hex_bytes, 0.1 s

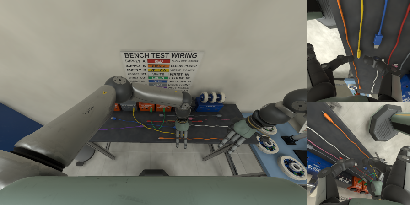R 397 545 214, -17 98 5, -58 -6 -81, 15, tips 0 -17 129, 23 100 131, 0 16 131, -23 96 135. L 184 664 278, 16 98 -9, 18 6 98, 19, tips 0 19 129, 23 -103 129, 0 -18 131, -23 -102 129. Base. Head 0 51. Camera 708, 0 78 63, 100 0 0

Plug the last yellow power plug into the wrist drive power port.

800800800800800800E138008008008008008008008008008008008008007F98507DF8057CDDFA800800800800800800800800800800800800800800800800800
